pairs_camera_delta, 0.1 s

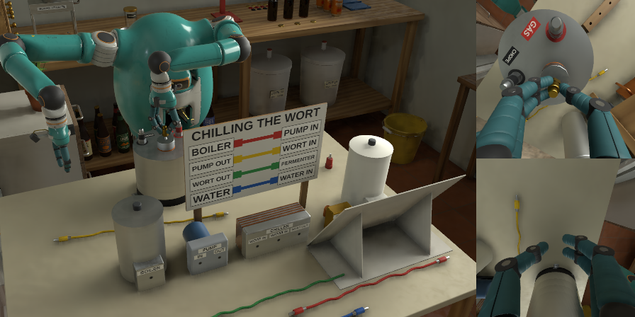R -546 19 1597, -2 84 55, -49 -49 72, 21, tips 0 -20 146, 12 19 147, -12 18 146. L -239 -97 1663, -1 82 57, 91 24 -34, 8, tips 0 13 145, 12 -12 146, -12 -13 147. Base. Camera 1877, 2 -84 -55

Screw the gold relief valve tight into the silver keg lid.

R: position x=+0 y=+1 z=+0 grip=+1 thumb thumb_x=+0 thumb_y=+0 thumb_z=+0 index index_x=+0 index_y=+0 index_z=+0 middle middle_x=+0 middle_y=+0 middle_z=+0 | L: position x=+0 y=+1 z=+0 rotation rx=+0.0 ry=-0.2 rz=+0.3 grip=-8 thumb thumb_x=+0 thumb_y=-11 thumb_z=-5 index index_x=+0 index_y=+8 index_z=-3 middle middle_x=+0 middle_y=+10 middle_z=-4
